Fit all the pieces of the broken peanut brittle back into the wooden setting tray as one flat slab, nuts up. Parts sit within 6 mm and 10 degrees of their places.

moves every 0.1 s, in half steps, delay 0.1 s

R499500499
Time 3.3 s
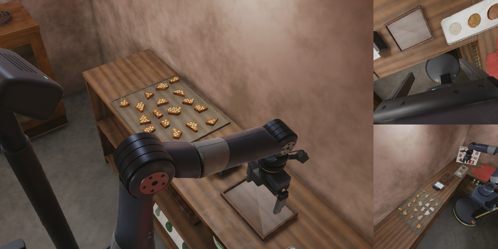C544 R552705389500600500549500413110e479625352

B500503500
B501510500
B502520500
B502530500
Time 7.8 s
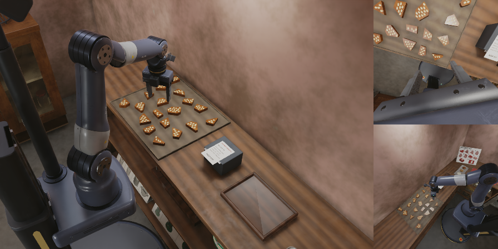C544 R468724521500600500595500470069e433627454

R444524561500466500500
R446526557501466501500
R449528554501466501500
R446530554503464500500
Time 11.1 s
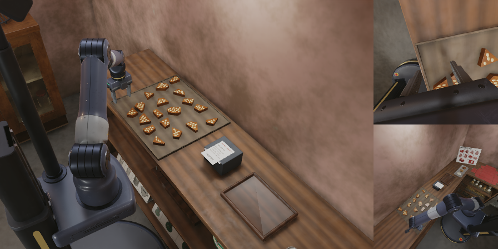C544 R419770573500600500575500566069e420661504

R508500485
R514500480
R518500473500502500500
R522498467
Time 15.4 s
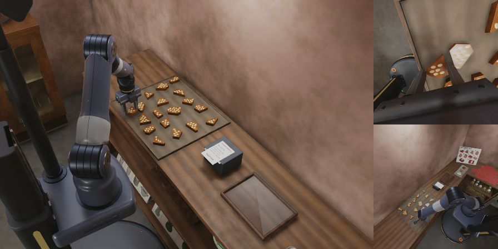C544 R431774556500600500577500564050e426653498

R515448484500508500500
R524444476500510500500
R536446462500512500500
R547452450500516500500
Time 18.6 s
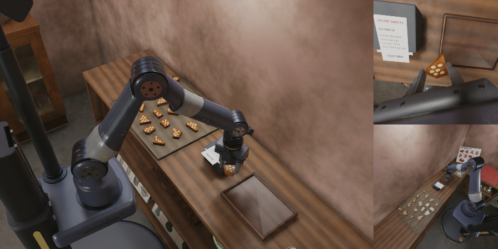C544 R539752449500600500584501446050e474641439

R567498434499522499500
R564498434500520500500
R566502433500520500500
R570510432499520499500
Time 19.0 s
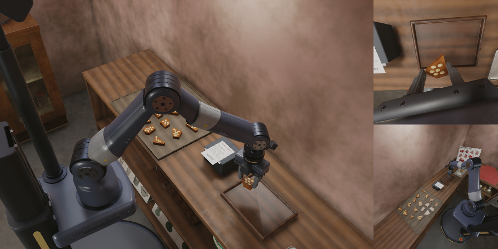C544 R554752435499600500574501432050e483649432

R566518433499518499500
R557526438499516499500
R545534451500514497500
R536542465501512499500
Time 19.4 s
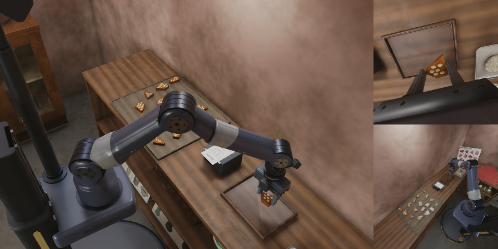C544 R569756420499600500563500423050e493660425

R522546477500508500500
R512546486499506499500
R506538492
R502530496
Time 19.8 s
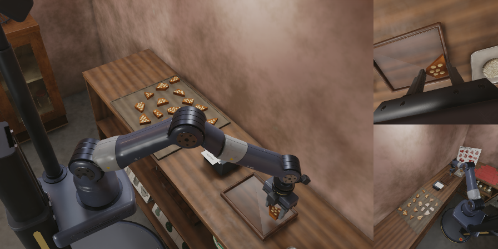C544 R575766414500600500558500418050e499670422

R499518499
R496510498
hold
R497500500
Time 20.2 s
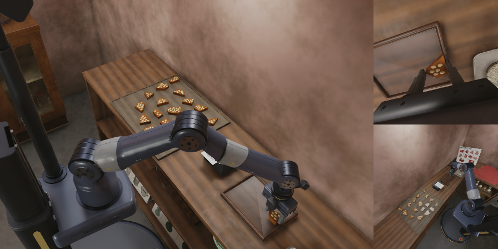C544 R575771414500600500558500418050e501673422

hold
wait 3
R497498503
hold
R497498500
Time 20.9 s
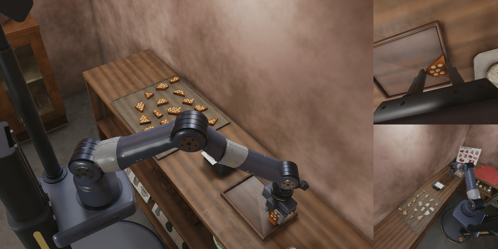C544 R575771414500600500558500418050e501673422

hold
hold
R496500498
hold
R495502497
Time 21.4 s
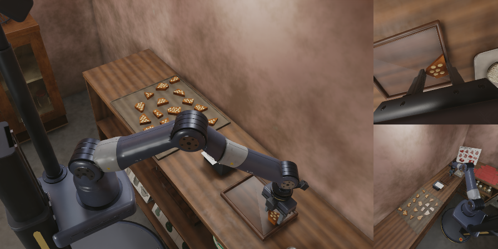C544 R575772414500600500558500418050e501673422

R495506497
R497508500
R499510501
R499512501
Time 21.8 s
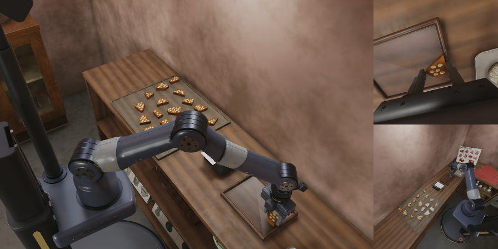C544 R574773413500600500558500418050e501673421

R497512500
R496510498
R497506497
R497504497
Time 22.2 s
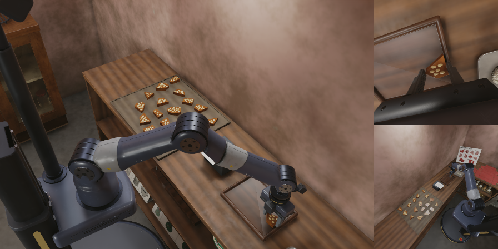C544 R574776413500600500558500418050e501674421

hold
hold
hold
R499498499500500500514
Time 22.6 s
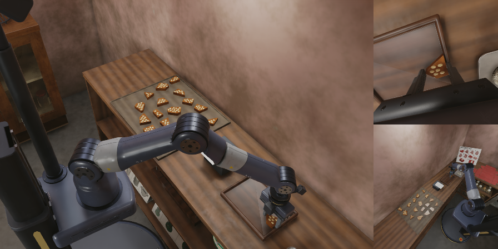C544 R574777413500600500558500418050e502675421

R499498499500500500510
hold
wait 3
R497494500
R497488500
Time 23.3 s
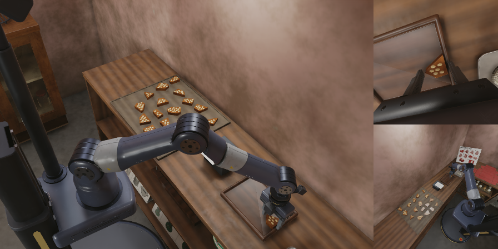C544 R574777413500600500558500418060e502675421

R497478500
R499470501500502500500
R497460503500504500500
R493452507500506500500
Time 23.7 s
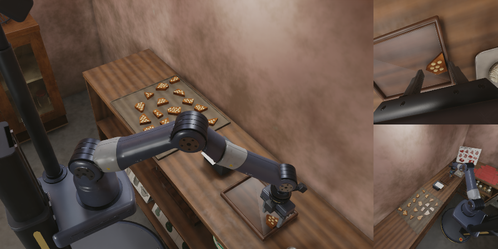C544 R574773413500600500557500418060e500673421

R482446519500512500500
R471448534500516500500
R460454552500520500500
R450464564500524500500
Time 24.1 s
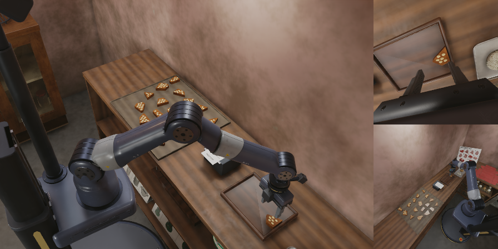C544 R571762417500600500550500413060e496664424

R441476572500528500500
R436486576501528501500
R436492579501530501500
R435494580500532500500
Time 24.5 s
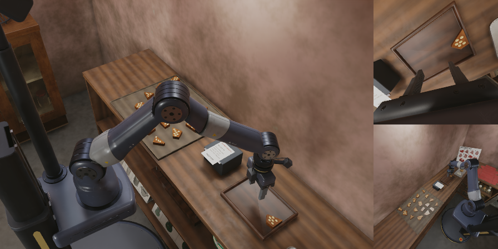C544 R558756433500600500532500405060e487653431

R438498580500532500500
R439500579501532501500
R438500577501534501500
R435496577500534500500
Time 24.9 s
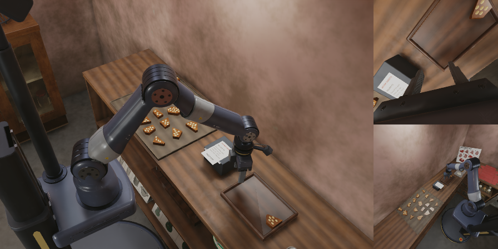C544 R545756451500600500507500400060e479645440

R435496574501534499500
R435500572501536499500
R437502570501538501500
R437500570501536501500
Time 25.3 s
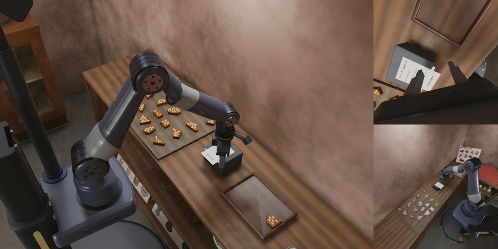C544 R530756467501600500480500402060e471641447

R435500574501536501500
R438498575500536500500
R439498576500536500500
R439496573503536500500
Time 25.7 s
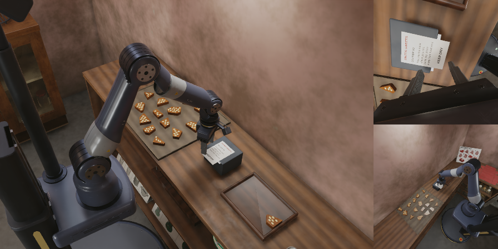C544 R517756484500600499454499411060e464638455

R438496575503536500500
R438498575501536501500
R442500576500534500500
R446500578500532500500
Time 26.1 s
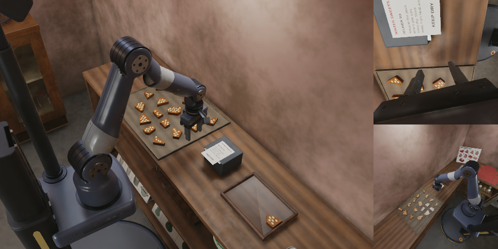C544 R503756501500600500431500427060e457637462

R443500578501532501500
R441502578501532501500
R438504575501532501500
R439504573501530499500
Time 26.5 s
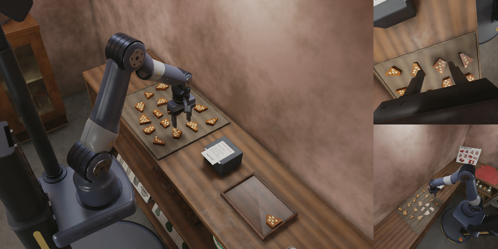C544 R491756518500600499416500446060e452639471

R445510568501528499500
R450516564501526501500
R456526556501522501500
R461534543501518501500
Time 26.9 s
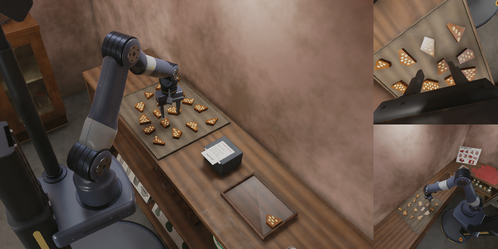C544 R478759534500600499406500466060e448643480

R473540527501514501500
R484542515501512499500
R494536505
R496530501
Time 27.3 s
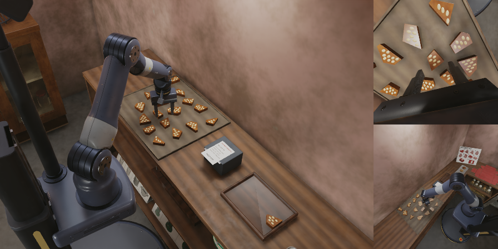C544 R472768541500600500403500478060e447649488

R497520500
R499512499
hold
hold
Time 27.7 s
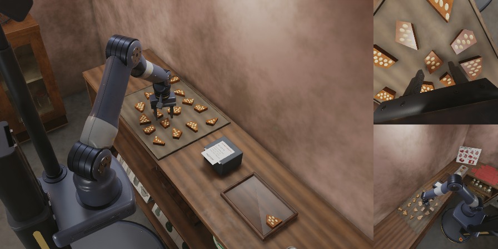C544 R471773542500600500402500478060e447651490

hold
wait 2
R502500496
hold
hold
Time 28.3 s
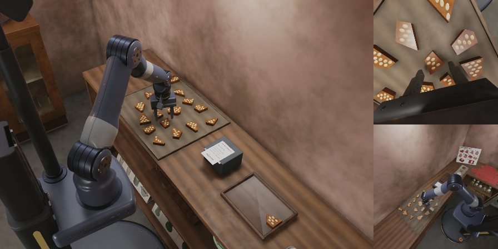C544 R472773542500600500402500478060e448651490

hold
R497502497
R496506496
R499510496
R499512496
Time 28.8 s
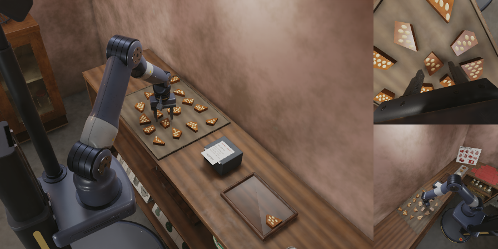C544 R471774541500600500402500478060e448652491

R500514497
R500512497
R501510499
R500508497
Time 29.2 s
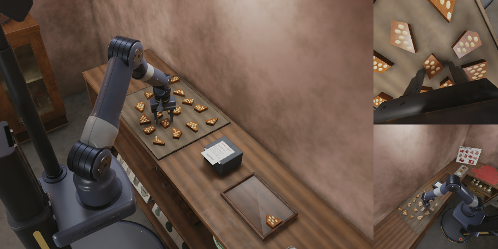C544 R471777541500600500402500478060e448653492

hold
hold
R500498500500502500495
hold
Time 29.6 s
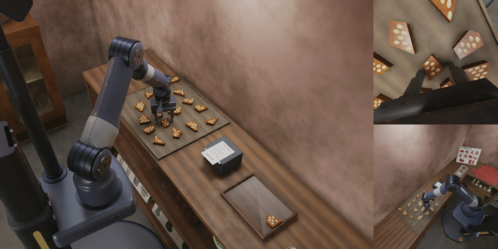C544 R471778541500600500402500478060e449654492

R499498499500500500495
hold
R500498497501500501495
hold
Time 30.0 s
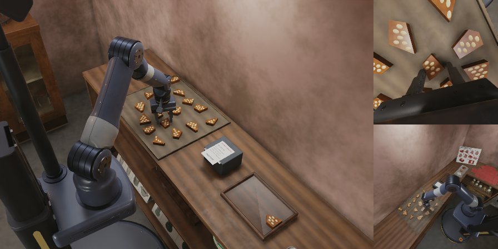C544 R471778541500600500402500479048e449654493

R500498497500500500495
hold
R499498499500500500495
hold
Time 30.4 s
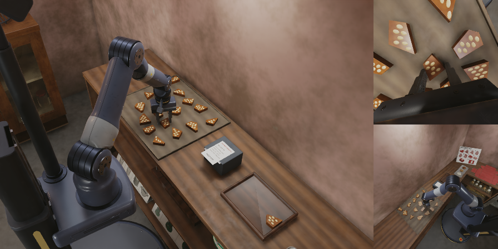C544 R471778541500600500402500479043e449654492

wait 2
R500494497
R500488497
R500480497
R499472499
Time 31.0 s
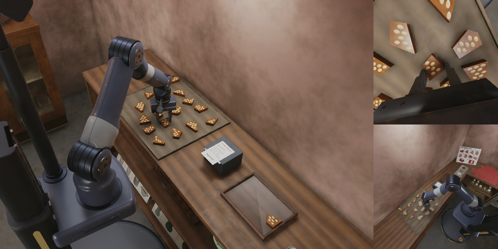C544 R471777541500600500402500479043e449653492

R499460499500498500500
R500450494500496500500
R509446484500492500500
R520446471500488500500
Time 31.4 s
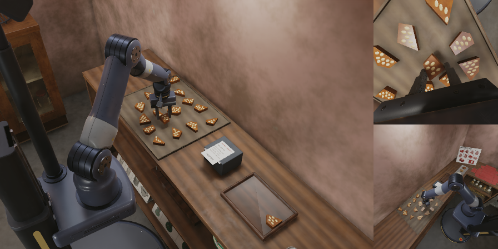C544 R471769541500600500403500477043e447649488

R534448456500486500500
R541458444500484500500
R550468430500480500500
R554476419500478500500
